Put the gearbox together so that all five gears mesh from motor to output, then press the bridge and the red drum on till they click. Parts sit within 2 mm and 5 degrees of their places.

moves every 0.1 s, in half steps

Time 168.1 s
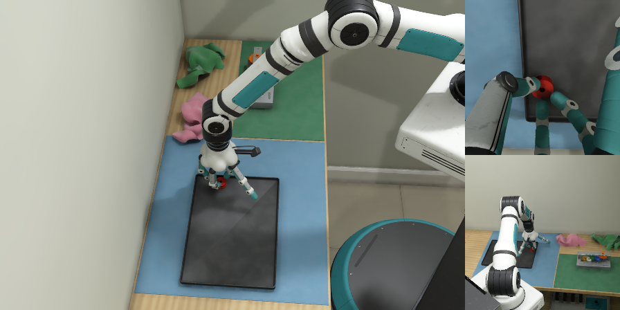C551 R483818490500600499417499444022t500481646i613463629m512515647r489515646l388463630e558684493

hold
R500500500
hold
R503500501
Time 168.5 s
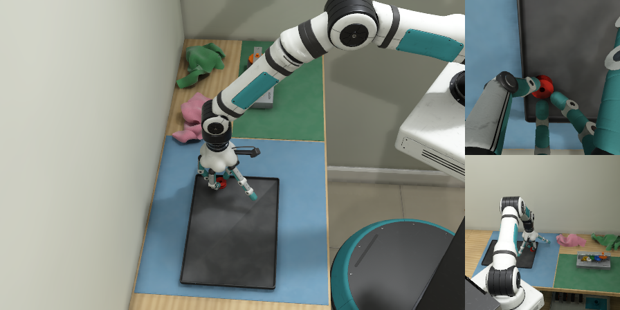C551 R483819490500600499417499444022t500481646i613463629m512515647r489515646l388463630e557685493

hold
hold
R503500501
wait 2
R504500499
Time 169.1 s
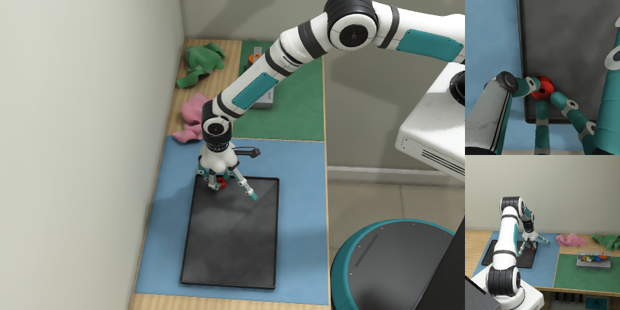C551 R483819490500600499417499444022t500481646i613463629m512515647r489515646l388463630e557685493

hold
R503500501
hold
R503502501
hold
R503498501
Rt500499501
